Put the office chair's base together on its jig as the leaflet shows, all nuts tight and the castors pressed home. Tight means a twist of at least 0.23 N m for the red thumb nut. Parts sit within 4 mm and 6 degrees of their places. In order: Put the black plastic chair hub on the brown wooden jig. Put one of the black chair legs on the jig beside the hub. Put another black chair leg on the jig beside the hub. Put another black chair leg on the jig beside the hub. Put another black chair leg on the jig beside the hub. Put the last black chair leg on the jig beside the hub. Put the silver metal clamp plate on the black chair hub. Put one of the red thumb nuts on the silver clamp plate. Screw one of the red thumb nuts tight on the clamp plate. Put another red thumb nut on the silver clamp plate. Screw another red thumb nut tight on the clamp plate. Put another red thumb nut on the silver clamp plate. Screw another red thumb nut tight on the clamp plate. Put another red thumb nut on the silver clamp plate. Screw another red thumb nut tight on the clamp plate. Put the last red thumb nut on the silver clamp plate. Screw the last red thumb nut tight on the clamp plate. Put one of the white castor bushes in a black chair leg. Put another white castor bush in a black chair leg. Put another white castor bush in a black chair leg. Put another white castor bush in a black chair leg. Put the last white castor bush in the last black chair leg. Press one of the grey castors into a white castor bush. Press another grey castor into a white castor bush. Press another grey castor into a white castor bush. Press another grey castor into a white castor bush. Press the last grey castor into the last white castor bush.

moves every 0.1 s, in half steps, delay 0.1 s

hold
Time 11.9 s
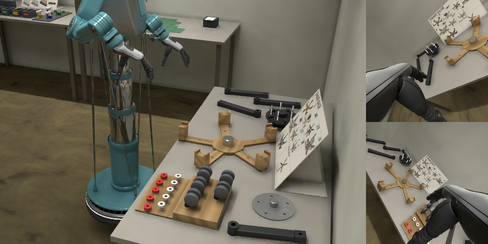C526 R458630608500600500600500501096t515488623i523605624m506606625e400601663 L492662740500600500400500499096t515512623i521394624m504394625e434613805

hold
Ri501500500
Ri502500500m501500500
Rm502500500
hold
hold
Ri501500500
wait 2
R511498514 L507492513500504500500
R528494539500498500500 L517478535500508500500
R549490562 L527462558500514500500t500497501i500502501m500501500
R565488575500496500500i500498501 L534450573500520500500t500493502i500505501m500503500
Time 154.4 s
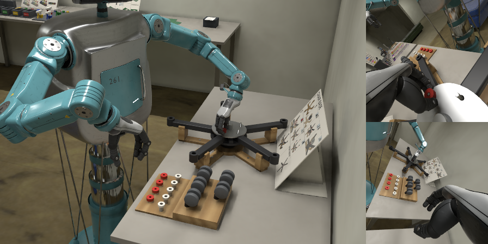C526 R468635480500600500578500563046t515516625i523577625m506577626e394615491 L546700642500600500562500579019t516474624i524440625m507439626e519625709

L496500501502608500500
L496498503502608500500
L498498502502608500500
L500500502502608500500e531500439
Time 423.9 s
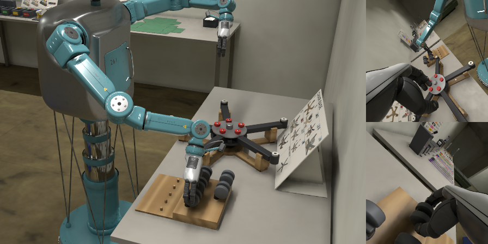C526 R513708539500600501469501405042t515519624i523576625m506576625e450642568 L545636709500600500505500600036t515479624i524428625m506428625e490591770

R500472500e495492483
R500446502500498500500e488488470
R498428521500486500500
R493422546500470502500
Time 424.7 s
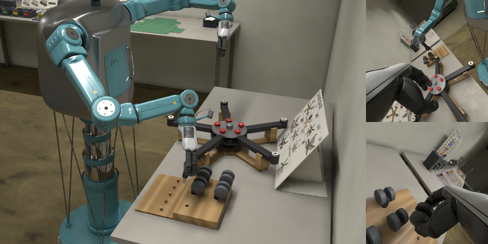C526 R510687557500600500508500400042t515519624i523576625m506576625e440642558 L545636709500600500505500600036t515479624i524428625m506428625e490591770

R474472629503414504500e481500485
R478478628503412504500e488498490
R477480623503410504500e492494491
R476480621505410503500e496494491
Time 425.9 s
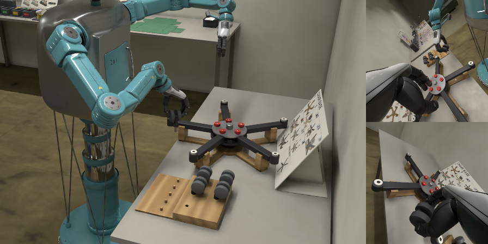C526 R494676634494600500591505542042t515519624i523576625m506576625e443639557 L545636709500600500505500600036t515479624i524428625m506428625e490590770

R478496630506418501500
R479498624506424501500
R481502614506436501500
R481510601506448501500
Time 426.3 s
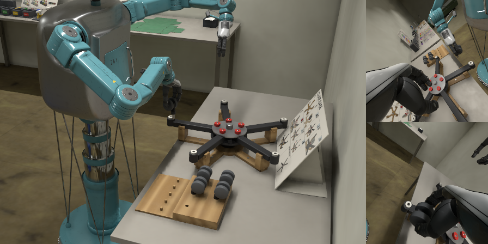C526 R489676660494600499553504585042t515519624i523576625m506576625e455637570 L545636709500600500505500600036t515479624i524428625m506428625e490591770

R484520578506460501500
R488528553504472501500
R495520527502486500500
hold
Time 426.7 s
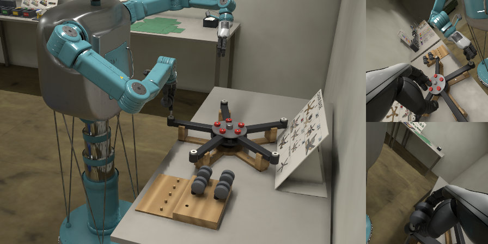C526 R486681675493600500529502596042t515519624i523576625m506576625e460638583 L545636709500600500505500600036t515479624i524428625m506428625e490591770

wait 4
R500500500
hold
hold
R504504499501500504500
R506508497500502508500
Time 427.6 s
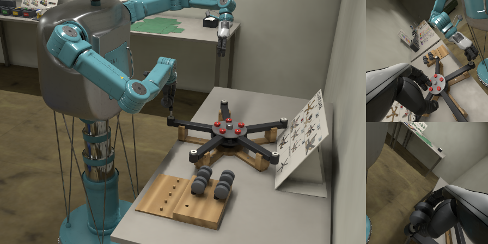C526 R486681675493600501528501596042t515519624i523576625m506576625e460638584 L545636709500600500505500600036t515479624i524428625m506428625e490591770

R504506499
hold
R500502500
R500504500
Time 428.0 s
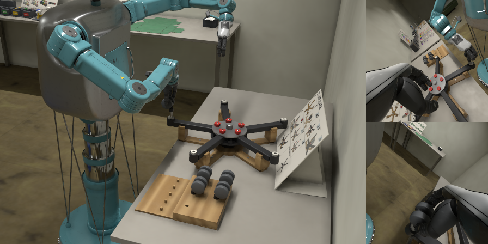C526 R487682675489599500529503596042t515519624i523576625m506576625e460638585 L545636709500600500505500600036t515479624i524428625m506428625e490591770

R500506500t500520496
R500508500
hold
R500502500
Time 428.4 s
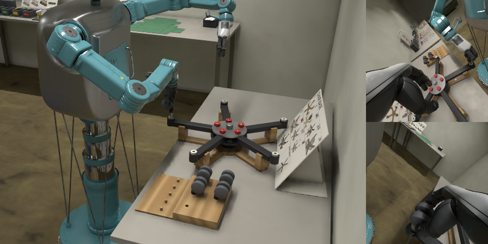C526 R487684675490599500529503596042t514519624i523575625m506576625e460639585 L545636709500600500505500600036t515479624i524428625m506428625e490591770

hold
hold
R500508500
R500516500
R500520500
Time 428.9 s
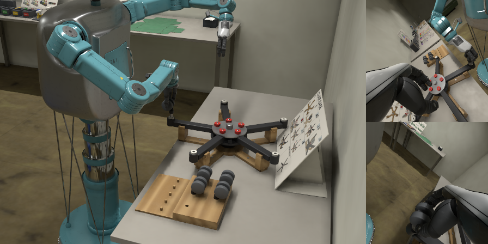C526 R487685675490599500529503596042t514519624i523575625m506576625e460639585 L545636709500600500505500600036t515479624i524428625m506428625e490591770

R500520500
R500516500
R500512502
R500508502t503521496i500490499
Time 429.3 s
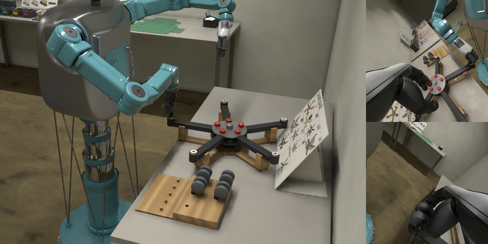C526 R487689675489599500529503596042t514519624i523575625m507576625e458641585 L545636709500600500505500600036t515479624i524428625m506428625e490591770

R500510500
hold
hold
R500504500
R500500500
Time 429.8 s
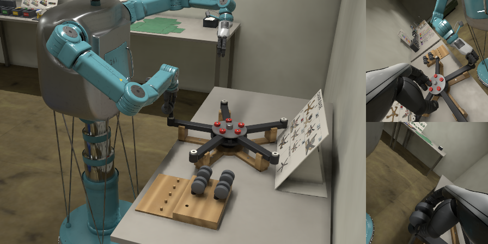C526 R487689675490599501529502596042t515518624i524575625m507575625e458641586 L545636709500600500505500600036t515479624i524428625m506428625e490591770

R500496500
R498494500
R498494500
hold
hold
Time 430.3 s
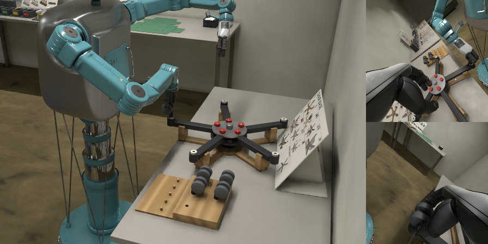C526 R487689675490599500529503596042t514519624i524575626m507576625e458641586 L545636709500600500505500600036t515479624i524428625m506428625e490591770

R500498500
R500502500t502516497i499492498m500493498e504494497
Rt501505499i500497499m500498499
Rt500499500i500501500m500501500
Rt500499500i500501500m500501500
Rt500499500i500502500m500502500
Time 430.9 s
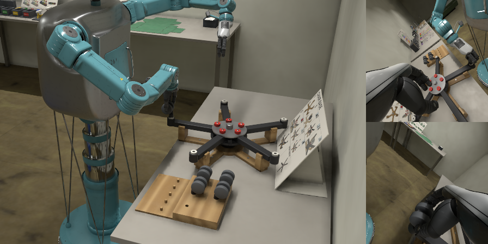C526 R487689675490599500529503596046t514517624i524577625m507577625e459640585 L545636709500600500505500600036t515479624i524428625m506428625e490591770

Rt500498500i500503500m500502500
Rt500494500i500505500m500505500
Rt501493500i500505500m500505500
Rt501496500m500503500
hold
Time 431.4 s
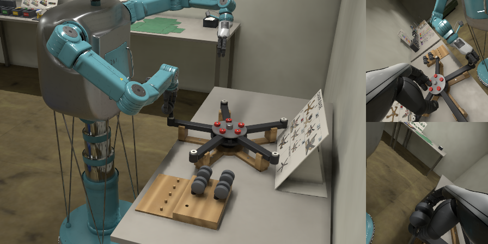C526 R487689675490599500529503596056t515511624i524582625m507582625e459640585 L545636709500600500505500600036t515479624i524428625m506428625e490591770

hold
Ri499500500
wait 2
R500472500 L495510474
R499442496 L488522447t500501500i500499500m500498500
R499426476 L484534426e519498480
R501426451500502500500 L481542414t500502500i500498500m500498500e523498473
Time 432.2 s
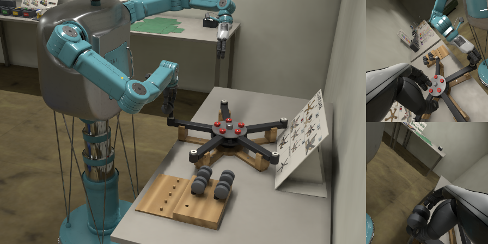C526 R487683675490599501529502596057t515511624i523583625m507583625e460638584 L544638704500600500505500600036t515479624i524428626m506428625e491591768

R505432420500504500500 L479552400t500503500i500497500m500497500e535504459
R506442395500506498500 L475562391500498500500m500498500
R506450381500506498500 L475564389t501504500i500496500m500496500
R505452377498506498500 L473564393i500498500m500498500
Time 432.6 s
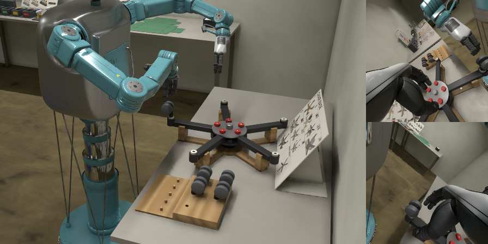C526 R488669659491600501532502595057t515511624i523583625m507583625e459631570 L540649683499600501505499600042t514481624i524425626m506424626e498592760

R505456375498508498500 L474566397t500505500i500496500m500496500e538516432
R503458375500508498500 L476568397498498498500t500502500i500498500m500498500e536516424
R503460375500508498500 L480570394t500505500i500495500m500495500e533522416
R505460377498508498500 L478572396e529530409
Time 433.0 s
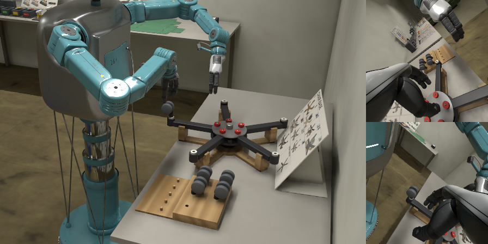C526 R488659633493600501537502593057t515511624i523583625m507583625e447625550 L534663661499600500504500600050t515486624i524421626m506421626e506595746

R507460378498508498500 L476572399500498500500e524534402
R507460378500510498500 L476572399e514536404
R507460376500510498500 L478570394e506540395
R505462375498508498500 L477566390500498498500
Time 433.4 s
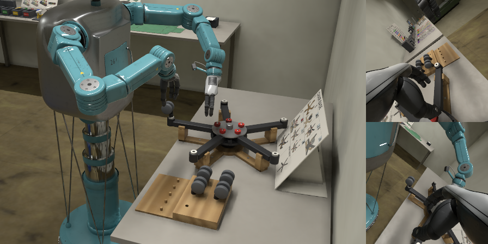C526 R490651607495600501543501590057t515511624i523583625m507583625e432617537 L529678639499600501503499600057t515489624i524417626m506417626e511602725

R504464373497508496500 L477558392
R504468371499508496500 L478546398
R504470373500508498500 L481534410
R505472377500508498500 L483524424e474522426
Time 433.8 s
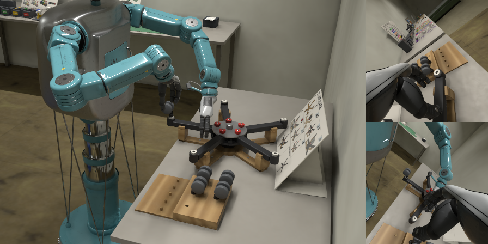C526 R490643580498600501548500588057t515511624i523583625m507583625e419611531 L524690617499600501502499600057t515489624i524417626m506417626e509612703

R504476385498508498500 L489512455
R504482395498506498500
R505484407498506498500 L502500500
R503488420
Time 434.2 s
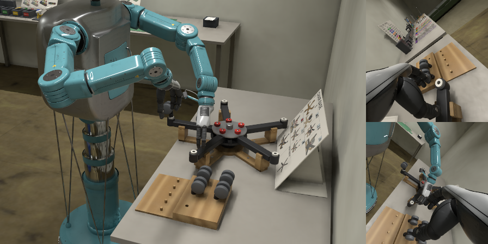C526 R491638556500600501553500585057t515511624i523583625m507583625e414608529 L521693606500600501502499600057t515489624i524417626m506417626e505615692

R501494451
R499498484
hold
hold
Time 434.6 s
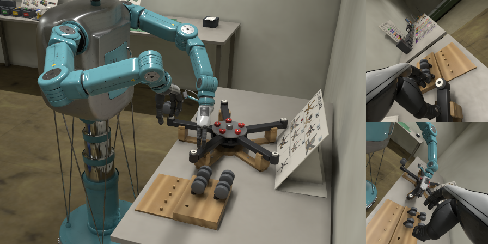C526 R491636545500600500554500584057t515511624i523583625m507583625e414607529 L522693606500600501502499600057t515489624i524417626m506417626e505615692

R500500500
hold
B504499497
B514498487
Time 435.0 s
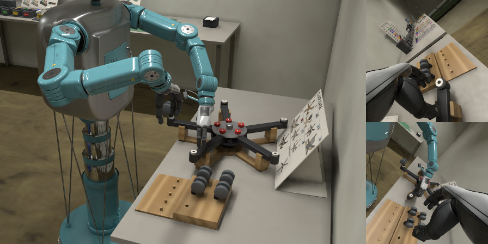C526 R491636545500600500554500584057t515511624i523583625m507583625e414607529 L522693606500600500502500600057t515489624i524417626m506417626e505615692

B528496475
B542494463
B551492455
B556490450
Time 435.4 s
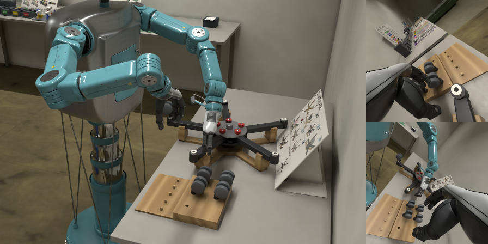C526 R493636531500600500561500579057t515511624i523583625m507583625e414607524 L529693590500600500511500599057t515489624i524417626m506417626e517615680

B557490449
R500500498 B553491452
B546493459
B535494468
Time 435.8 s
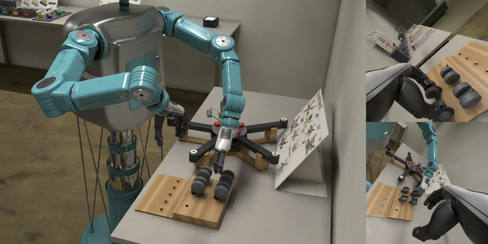C526 R494636507500600500573500569057t515511624i523583625m507583625e415607512 L538693560500600501526499597057t515489624i524417626m506417626e540615651

B520497481
hold
hold
hold
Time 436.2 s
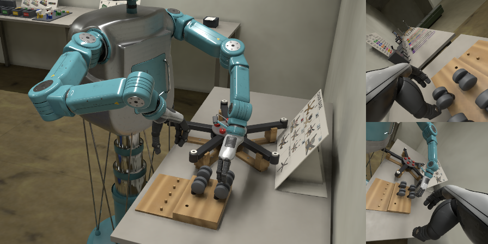C526 R493636500500600500576500565057t515511624i523583625m507583625e414607507 L540693551500600501530499595057t515489624i524417626m506417626e549615638

hold
hold
hold
hold
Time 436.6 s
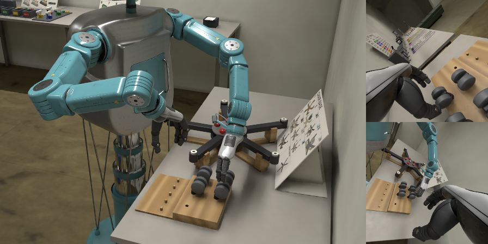C526 R493636500500600500576500565057t515511624i523583625m507583625e414607507 L540693551500600501530499595057t515489624i524417626m506417626e548615638

L497520494
L496544489
L494556491
L499552494
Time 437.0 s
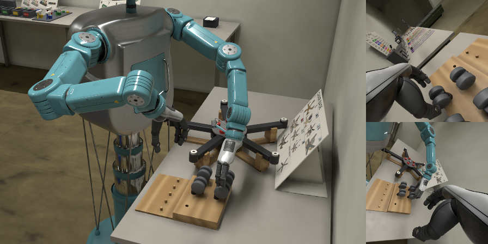C526 R493636500500600500576500565057t515511624i523583625m507583625e414607507 L539699550500600501530499595057t515489624i524417626m506417626e546619637

L500544498498500498500
L500536500
L500520500
hold
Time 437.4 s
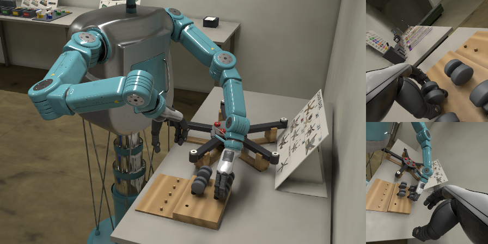C526 R493636501500600500576500565057t515511624i523583625m507583625e414607507 L539708550500600500530500595057t515489624i524417626m506417626e541627635

L500500500500500500500
Lt500496500i500503500m500503500
Lt500493500i500505500m500505500
Lm500505500
